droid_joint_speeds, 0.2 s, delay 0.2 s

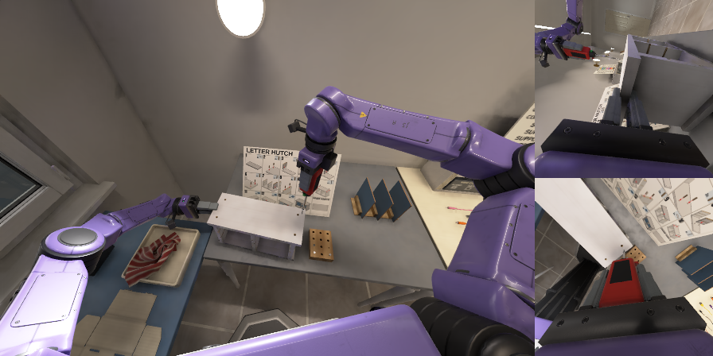R joints 117 54 80 113 70 117 -18, 440 -194 369, 0 0 -100, 61 -80 0, 46. L joints 77 28 50 48 61 -108 -7, 531 119 164, -24 -97 0, 0 0 -100, 16. Torso joints 842. Base. Head -10 48. Camera 127 -14 756, 66 -12 -74, -17 -98 0

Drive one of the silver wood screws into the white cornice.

[-0.01, -0.02, 0.00, -0.01, 0.00, -0.01, 0.02, 0.62, -0.01, 0.00, 0.00, -0.01, 0.00, -0.01, 0.01, 1.00, 0.000, 0.000, 0.000, 0.00, 0.00, 0.00]
